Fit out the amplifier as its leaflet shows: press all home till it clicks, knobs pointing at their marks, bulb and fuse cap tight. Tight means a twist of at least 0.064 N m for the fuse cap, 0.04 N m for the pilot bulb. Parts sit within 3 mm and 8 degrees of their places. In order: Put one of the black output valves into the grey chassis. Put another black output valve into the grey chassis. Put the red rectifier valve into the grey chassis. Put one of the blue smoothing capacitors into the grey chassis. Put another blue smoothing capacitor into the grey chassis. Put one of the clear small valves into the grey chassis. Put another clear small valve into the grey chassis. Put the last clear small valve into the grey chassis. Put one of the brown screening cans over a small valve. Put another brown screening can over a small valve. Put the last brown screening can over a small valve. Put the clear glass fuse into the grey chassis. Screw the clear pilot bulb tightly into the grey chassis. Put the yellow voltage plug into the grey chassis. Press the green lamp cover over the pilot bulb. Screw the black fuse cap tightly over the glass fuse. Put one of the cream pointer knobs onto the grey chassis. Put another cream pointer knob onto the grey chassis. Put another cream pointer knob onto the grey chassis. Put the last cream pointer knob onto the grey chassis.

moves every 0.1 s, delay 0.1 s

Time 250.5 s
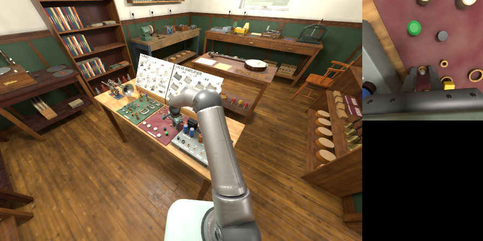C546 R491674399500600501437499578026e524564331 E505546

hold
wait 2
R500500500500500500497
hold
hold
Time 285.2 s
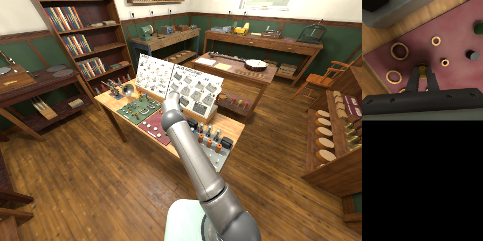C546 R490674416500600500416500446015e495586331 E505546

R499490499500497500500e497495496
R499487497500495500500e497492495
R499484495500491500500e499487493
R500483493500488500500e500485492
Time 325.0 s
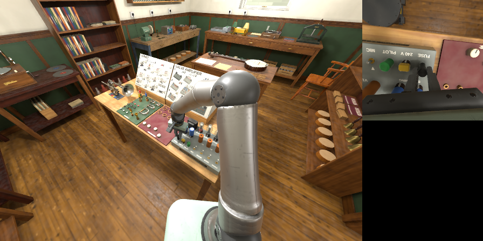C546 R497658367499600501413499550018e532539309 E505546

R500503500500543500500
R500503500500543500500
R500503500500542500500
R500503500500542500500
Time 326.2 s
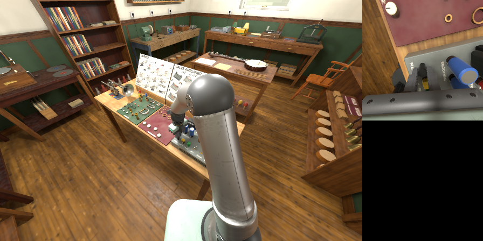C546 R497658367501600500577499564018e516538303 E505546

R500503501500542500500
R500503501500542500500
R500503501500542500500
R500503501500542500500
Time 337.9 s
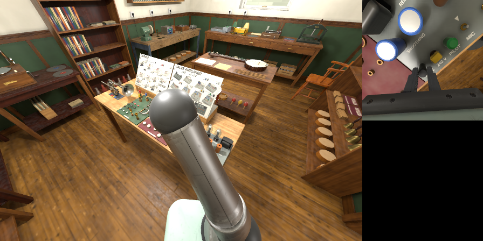C546 R497659367500600499513499401018e497543296 E505546

R500501501501513500500
hold
hold
R500501501500505500500
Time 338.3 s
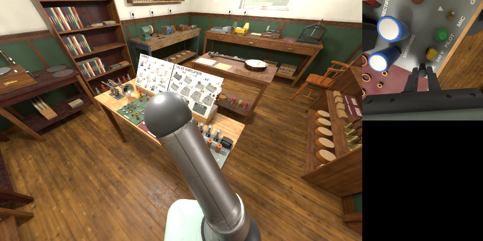C546 R497659367500600500490500400018e495544296 E505546

R500501501500510500500
R500501501500516500500
R500502501500521500500
R500501501501523500500e489506497
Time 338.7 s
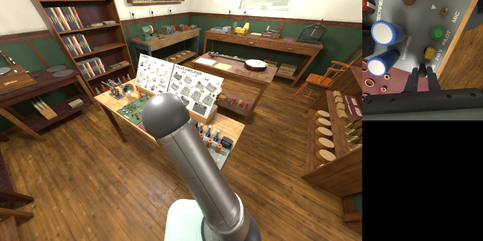C546 R497659367500600499475499403018e494545295 E505546

R500501500501523500500
R500501500500523500500
R500501501500523500500
R500501500500523500500
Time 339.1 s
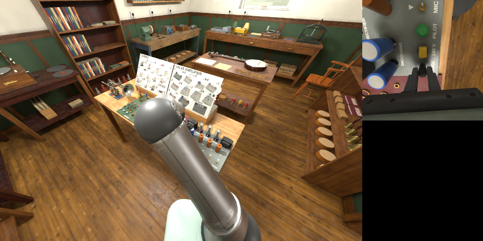C546 R497659367499600500443499418018e490547294 E505546

R500501500500524500500
R500501500500524500500
R500501500500523500500
R500501500500523500500
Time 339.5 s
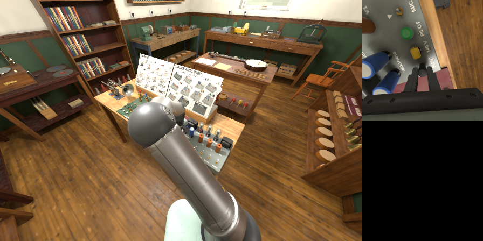C546 R497659367499600500418499443018e486549293 E505546

R500501500500523500500
R500501499500519500500
R500501499500513500500
R500501499500507500500
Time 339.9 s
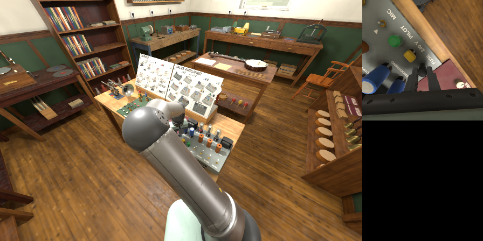C546 R497659367499600501404499472018e483551292 E505546

hold
hold
R500501500499502500500
R500501500499504500500
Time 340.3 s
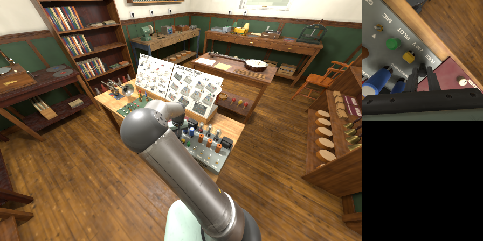C546 R497659367499600501402499478018e482551291 E505546

R500501500500506500500
R499501500500507500500
R499501500500506500500
R500501500500504500500
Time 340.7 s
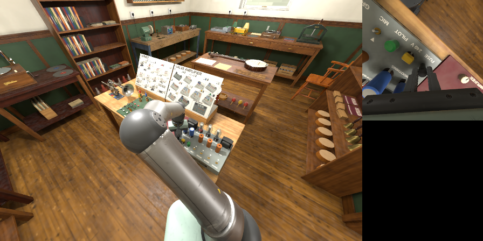C546 R497659367499600500401499486019e482552291 E505546

hold
R500501499500501500500
hold
hold
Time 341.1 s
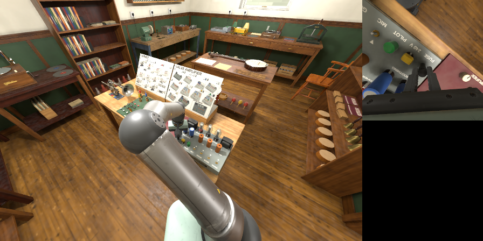C546 R497659367499600501400499490018e481552291 E505546

R499501499499500500517
hold
hold
hold
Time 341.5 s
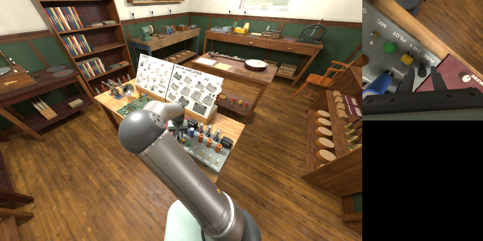C546 R497659366499600500400499490035e481553291 E505546

R501498501
R501495501
R497492501500499500500
R492489503500498500500e497499494
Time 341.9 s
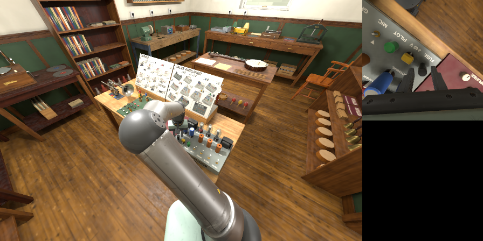C546 R497658367499600500400499490035e481552291 E505546

R484489506500496500500
R475493510500493500500
R468499513500492500500
R463505515500492500500
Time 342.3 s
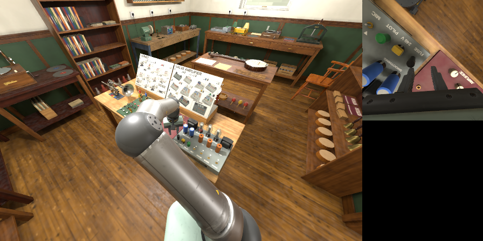C546 R488654370499600500402499482035e480553290 E505546

R461510515500491500500
R462515515501491500500
R466519513501493500500
R469523511500495501500
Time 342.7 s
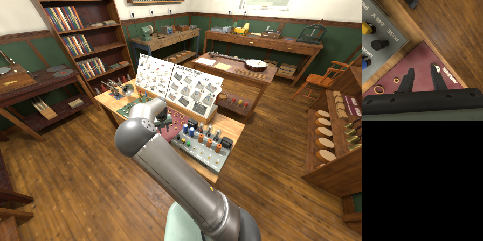C546 R472659376500600500405500470035e475561294 E505546

R476525508500496501500
R485526506
R492524503500499500500
R497520502e495513504
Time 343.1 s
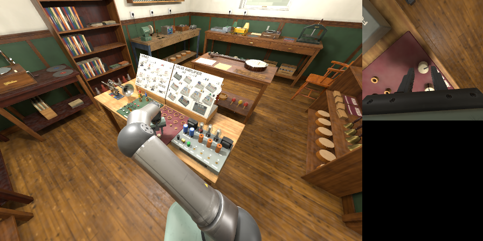C546 R463670380500600500406500465035e471571299 E505546

R499513501e496509502
R500508500
R501504500
R501502500
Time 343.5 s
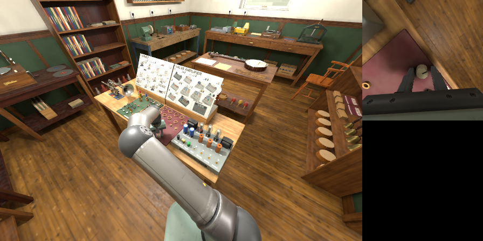C546 R462676380500600500406500465035e469575300 E505546

R500500500
hold
hold
R500500500500500500492
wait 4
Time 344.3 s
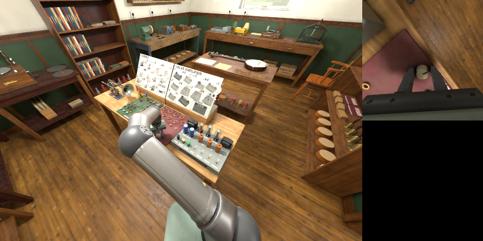C546 R462676380500600500406500465035e469575300 E505546

hold
R500500500500500500492
hold
hold
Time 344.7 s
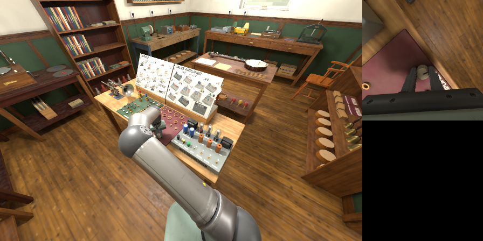C546 R462676380500600500406500465025e469575300 E505546

hold
R500500500500500500492
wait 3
R500497501
R500494501500499500500
R501490499500497500500
R502487498500494500500
R504484498500490500500
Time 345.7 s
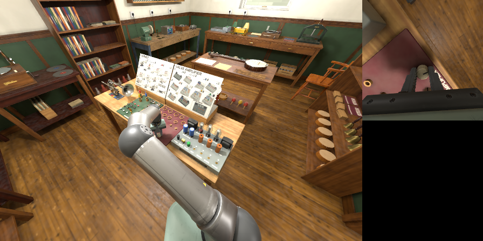C546 R462673380500600500407499463025e470574300 E505546

R505482498500487500500
R505482497500484500500
R505483497500483500500
R507486496500483500500
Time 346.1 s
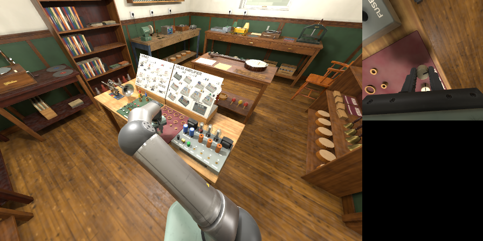C546 R464666379499600500416499446025e473567298 E505546

R508489495500483500500
R509492495500482499500
R510494495500482499500
R510495495499483500500
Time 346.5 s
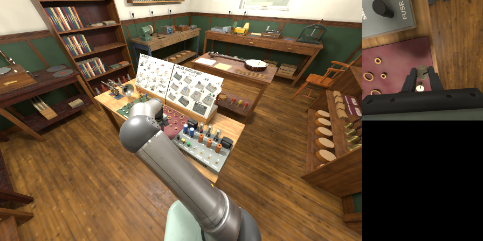C546 R468661377500600500434500425025e477561297 E505546

R510495495499483500500
R510495494500483500500e507490496
R509494494500482500500
R510495495500482500500
